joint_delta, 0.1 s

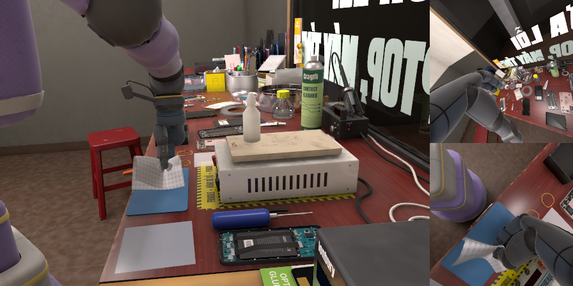R joints 35 37 -66 85 47 -84 0, 338 -283 41, -53 -54 -66, 46 47 -75, 0, tips 17 29 104, 26 38 106, 7 38 106. L joints 104 -4 -52 73 50 -115 59, 500 -28 636, 0 0 -100, -100 0 0, 83, tips 17 11 104, 26 -92 107, 7 -92 107. Torso joints 451. Camera -69 -799 315, 69 64 -34, 66 -75 -6

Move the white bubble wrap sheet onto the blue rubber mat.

R471545520557500583502500t504527487i500482487m500490494
